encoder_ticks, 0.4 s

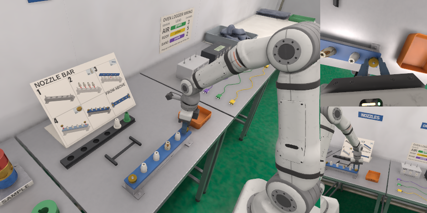R joints 17 17 120 0 43 149, 474 -126 78, 0 0 -100, 25 -97 0, 28. Torso joints 455. Base. Camera 205 504 716, 43 -66 -61, -82 -57 4
2241,2241,3414,2047,2537,3738,28,455,0,0,2048

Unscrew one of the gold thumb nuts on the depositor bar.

2241,2241,3415,2047,2536,3074,17,455,0,0,2048
